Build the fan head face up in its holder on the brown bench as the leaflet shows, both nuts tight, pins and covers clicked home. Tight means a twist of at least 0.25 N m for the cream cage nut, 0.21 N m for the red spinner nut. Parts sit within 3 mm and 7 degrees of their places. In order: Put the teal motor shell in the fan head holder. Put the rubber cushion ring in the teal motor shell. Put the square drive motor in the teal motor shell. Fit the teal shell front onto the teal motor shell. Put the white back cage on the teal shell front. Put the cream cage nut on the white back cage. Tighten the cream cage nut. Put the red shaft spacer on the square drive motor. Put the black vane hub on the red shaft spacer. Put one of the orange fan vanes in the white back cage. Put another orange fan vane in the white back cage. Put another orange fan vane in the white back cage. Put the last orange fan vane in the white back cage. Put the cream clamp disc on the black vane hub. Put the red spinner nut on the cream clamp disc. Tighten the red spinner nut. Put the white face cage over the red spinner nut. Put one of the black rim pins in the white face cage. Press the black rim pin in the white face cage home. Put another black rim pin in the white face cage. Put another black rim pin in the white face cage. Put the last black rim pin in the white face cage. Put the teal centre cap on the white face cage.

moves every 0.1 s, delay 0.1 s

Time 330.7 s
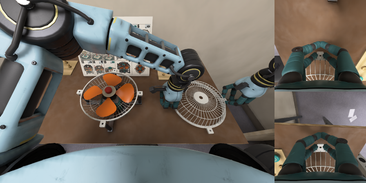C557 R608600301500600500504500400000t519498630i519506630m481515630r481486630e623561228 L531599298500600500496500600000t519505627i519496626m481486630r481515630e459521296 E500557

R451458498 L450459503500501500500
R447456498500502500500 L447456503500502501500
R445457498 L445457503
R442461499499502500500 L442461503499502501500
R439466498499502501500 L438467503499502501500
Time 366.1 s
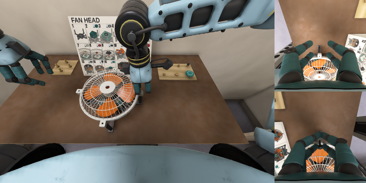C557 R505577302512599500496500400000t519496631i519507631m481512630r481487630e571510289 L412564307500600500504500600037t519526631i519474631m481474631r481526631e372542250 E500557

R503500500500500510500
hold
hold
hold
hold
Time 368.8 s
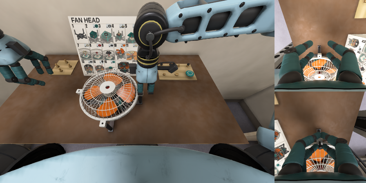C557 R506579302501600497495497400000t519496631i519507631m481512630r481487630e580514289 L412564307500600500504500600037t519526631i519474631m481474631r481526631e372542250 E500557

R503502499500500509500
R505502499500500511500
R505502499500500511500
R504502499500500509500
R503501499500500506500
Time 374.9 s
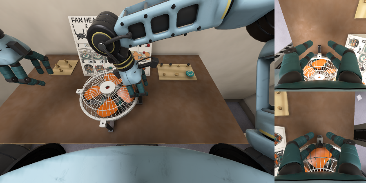C557 R503579302538593498495500400030t519477631i519523631m481523631r481477631e556510291 L412564307500600500504500600037t519526631i519474631m481474631r481526631e373542250 E500557

R501501499
hold
Rt500504500i500496500m500496500r500504500
hold
Rt500504500i500496500m500496500
Rt500504500i500496500m500496500r500504500
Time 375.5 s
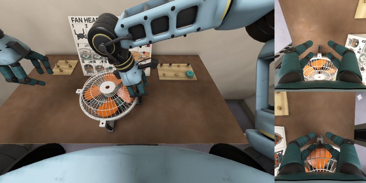C557 R503580302537593498496500400024t519480631i519520631m481520631r481480631e556510291 L412564307500600500504500600037t519526631i519474631m481474631r481526631e372542250 E500557

Rt500504500i500496500m500496500r500504500
Rt500504500i500496500m500496500
Rt500504500i500496500m500496500r500504500
Rt500504500i500496500m500496500r500504500
Rt500504500i500496500m500496500
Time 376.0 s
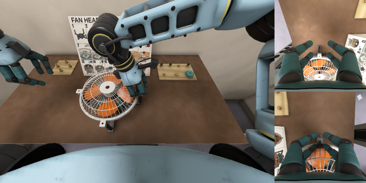C557 R503579302537593499496500400013t519486631i519515631m481515631r481485631e556510291 L412564307500600500504500600037t519526631i519474631m481474631r481526631e372542250 E500557

Rt500504500i500496500m500501500r500499500
Rt500504500i500496500m500501500
Rt500504500i500496500r500499500
Rt500505500i500501500
Rt500501500i500499500m500498500r500501500
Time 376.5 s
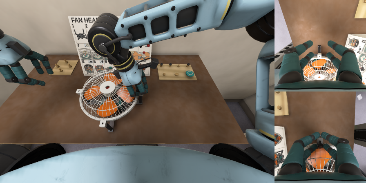C557 R503579302537593499496500400002t519492631i519510631m481516631r481484631e556510291 L412564307500600500504500600037t519526631i519474631m481474631r481526631e372542250 E500557

Rt500503499i500494498m500492498r500507498
Rt500502500i500496500m500495500r500504500
Ri500496500m500499500r500499500
Ri500496501m500501500r500499500
Rt500503498i500495498m500493497r500506498
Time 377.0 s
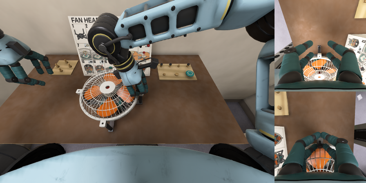C557 R503579302537593499496500400000t519494631i519508631m481514632r481484631e556510291 L412564307500600500504500600037t519526631i519474631m481474631r481526631e372542250 E500557

Rt500507496i500490494m500487494r500513495
Rt500510494i500485491m500482492r500518493
hold
hold
Rt500509496m500484493
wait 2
R503499499498501506500
R505499500496501513500
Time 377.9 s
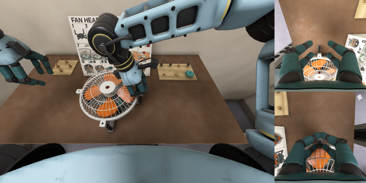C557 R503579302537593499496500400000t519496630i519506630m481512631r481486631e556510291 L412564307500600500504500600037t519526631i519474631m481474631r481526631e372542250 E500557

R507499500496501520500
R508499500497500523500
R508500499499500524500
R507501499500500523500
R506501499501500522500
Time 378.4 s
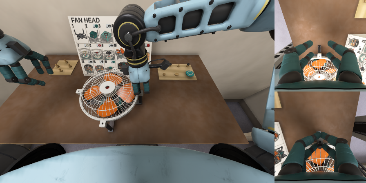C557 R505580303512599495496495400000t519496630i519506630m481512631r481486631e572512291 L412564307500600500504500600037t519526631i519474631m481474631r481526631e372542250 E500557

R506502499500500521500
R506502499500500519500
R506503499500500517500
R505503499500500515500e528513490
R504502499500500513500
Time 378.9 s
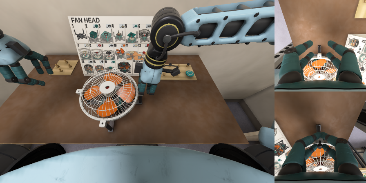C557 R506581303482598496497495400000t519496630i519506630m481512631r481486631e590519287 L411564307500600500504500600037t519526631i519474631m481474631r481526631e372542250 E500557

R504502498500500511500
R504502499500500509500
R503501499500500506500
hold
hold
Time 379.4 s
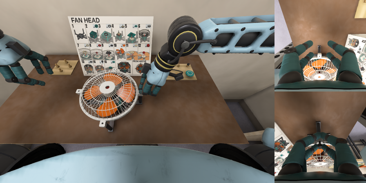C557 R507582303467594496498495400000t519496630i519506630m481510630r481488630e599524284 L411564307500600500504500600037t519526631i519474631m481474631r481526631e372542250 E500557

hold
Ri500486493
hold
hold
hold
hold
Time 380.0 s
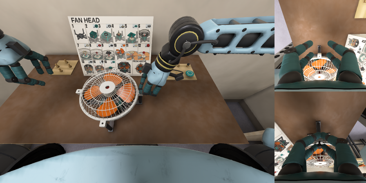C557 R507582303466594496498495400000t519496630i519507630m481510630r481487631e599524284 L411564307500600500504500600037t519526631i519474631m481474631r481526631e372542250 E500557

hold
hold
hold
hold
hold
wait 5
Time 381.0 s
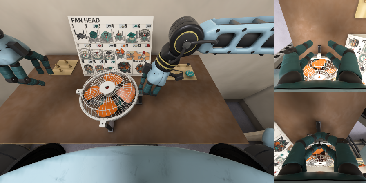C557 R507582303466594496498495400000t519496630i519506630m481510630r481488631e599524284 L411564307500600500504500600037t519526631i519474631m481474631r481526631e372542250 E500557

hold
R501501498500500502500
R502501498500500504500
R502501497
R501501498
R500501498m500487494
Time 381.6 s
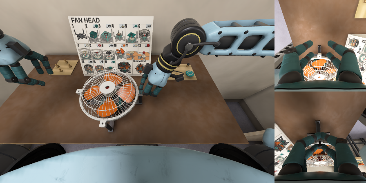C557 R507582302463593496498495400000t519497630i519505630m481509630r481489630e601525283 L411564307500600500504500600037t519526631i519474631m481474631r481526631e372542250 E500557

R500501498
R501502498
R501503499
R501503499
R501503499i500486493
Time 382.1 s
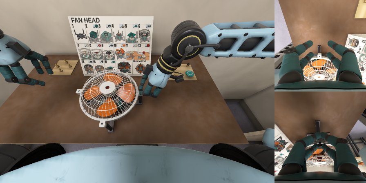C557 R507583302463593496498495400000t519496630i519506630m481510630r481487631e601526283 L411564307500600500504500600037t519526631i519474631m481474631r481526631e372542250 E500557

R501503499
hold
hold
hold
hold
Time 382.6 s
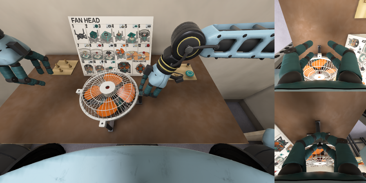C557 R507583302463593496498495400000t519496630i519507630m481511630r481486631e601526283 L411564307500600500504500600037t519526631i519474631m481474631r481526631e372542250 E500557

Rm500484493
hold
hold
R500501499
R500500499
hold
R501500500r500517493
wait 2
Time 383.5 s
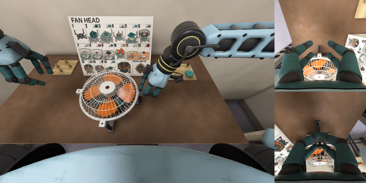C557 R507583302463593496498495400000t519496630i519507630m481512630r481485631e601526283 L411564307500600500504500600037t519526631i519474631m481474631r481526631e372542250 E500557

R501501500
hold
R501502499
hold
R500503499
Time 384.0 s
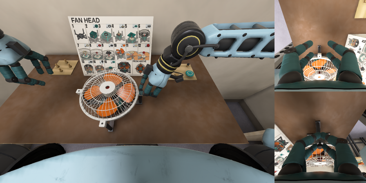C557 R507583302463593496498495400000t519496630i519507630m481512630r481485631e601526283 L411564307500600500504500600037t519526631i519474631m481474631r481526631e372542250 E500557

hold
R500503499
hold
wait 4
R501501499
R501499499
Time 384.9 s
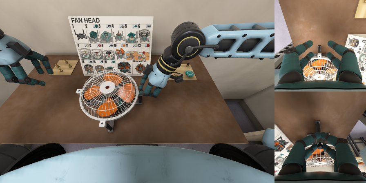C557 R507583302462593496498495400000t519496630i519507630m481512630r481485631e601526283 L411564307500600500504500600037t519526631i519474631m481474631r481526631e372542251 E500557

R500498499502500499500
R500498499503500498500
R500498498504500497500
R501498498504500497500
R501499499r500514494
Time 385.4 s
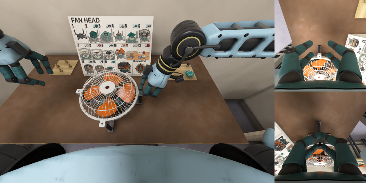C557 R507582302465594499498498400000t519497630i519505630m481509630r481488630e600525283 L411564307500600500504500600037t519526631i519474631m481474631r481526631e372542250 E500557

R501499499502500499500
hold
hold
hold
hold
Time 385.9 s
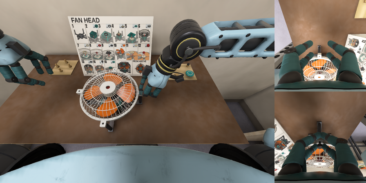C557 R507582302466594501498500400000t519496630i519506630m481511630r481486631e600524283 L411564307500600500504500600037t519526631i519474631m481474631r481526631e372542250 E500557

hold
R500500499
R499501500
hold
hold
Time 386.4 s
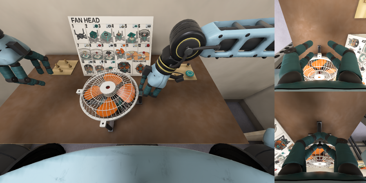C557 R507582302466594501498500400000t519496630i519506630m481511631r481486631e600524283 L411564307500600500504500600037t519526631i519474631m481474631r481526631e372542250 E500557

R500501499
R501502499
R501503499
R501503499
hold
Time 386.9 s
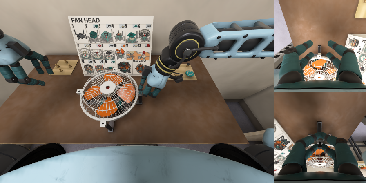C557 R507583302466594501498500400000t519497630i519505630m481509630r481488630e599524283 L411564307500600500504500600037t519526631i519474631m481474631r481526631e372542250 E500557

hold
hold
hold
hold
hold
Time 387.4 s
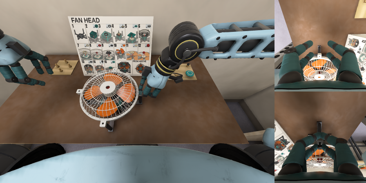C557 R507583302466594501498500400000t519497630i519505630m481509630r481488630e599524283 L411564307500600500504500600037t519526631i519474631m481474631r481526631e372542250 E500557

hold
Rt500507496i500489494m500488495r500513494
Rt500499499i500498498m500496498r500506497
Rt500490501i500508501m500505501r500498500
Rt500487501i500511501m500508501r500496500
Rm500507501r500495501
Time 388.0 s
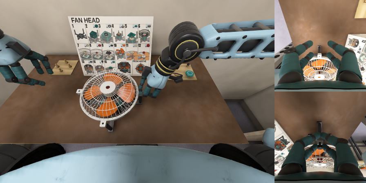C557 R507583302466594501498500400000t519493630i519508630m481512630r481486631e599524283 L411564307500600500504500600037t519526631i519474631m481474631r481526631e372542250 E500557

Rm500506500
Ri500503500m500502500r500498500
hold
R501499499t500495500i500506500m500504500r500495500
R501498499
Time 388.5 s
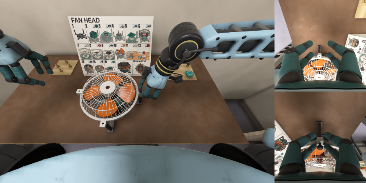C557 R507583302466594501498500400019t519482631i519518631m481519631r481481631e599524283 L411564307500600500504500600037t519526631i519474631m481474631r481526631e372542250 E500557

R501496499500500497500
R500493499500500490500
R499491499500500485500
R498490499500501481500
R498490499500501481500
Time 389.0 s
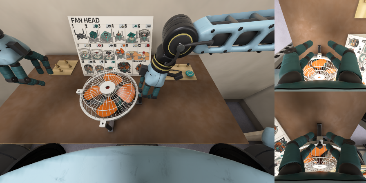C557 R507581302477597501498500400030t519477631i519523631m481523631r481477631e595521285 L411564307500600500504500600037t519526631i519474631m481474631r481526631e372542250 E500557

R498490499500500480500
R499492499500500484500
hold
hold
R501499499
